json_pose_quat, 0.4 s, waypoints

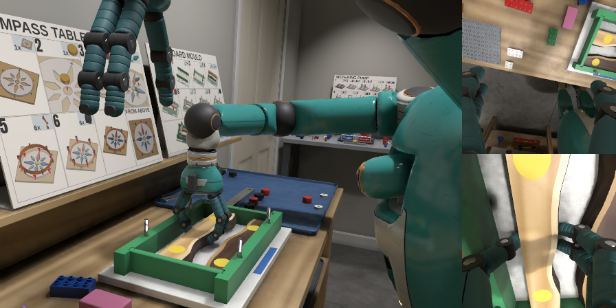R 497 -14 904, -2 0 -100, -98 18 2, 39, tips 0 -27 145, 12 30 146, -12 28 146. L 470 337 1199, 0 0 -100, 0 -100 0, 126, tips 0 75 145, 12 -74 147, -12 -74 147. Base. Camera 298 702 1218, 19 -96 -19, -98 -20 5
{"right": {"position": [0.497, -0.014, 0.904], "rotation": [0.007, 0.641, -0.767, -0.009], "gripper": 0.039, "thumb": [0.000, -0.027, 0.145], "index": [0.012, 0.030, 0.146], "middle": [-0.012, 0.028, 0.146]}, "left": {"position": [0.470, 0.337, 1.199], "rotation": [0.000, 1.000, 0.001, 0.000], "gripper": 0.126, "thumb": [0.000, 0.075, 0.145], "index": [0.012, -0.074, 0.147], "middle": [-0.012, -0.074, 0.147]}, "base": [0.000, 0.000, 0.000]}

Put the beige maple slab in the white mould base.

{"right": {"position": [0.496, -0.014, 0.898], "gripper": 0.024, "thumb": [0.000, 0.005, 0.132], "index": [0.012, 0.002, 0.137], "middle": [-0.012, 0.001, 0.137]}}
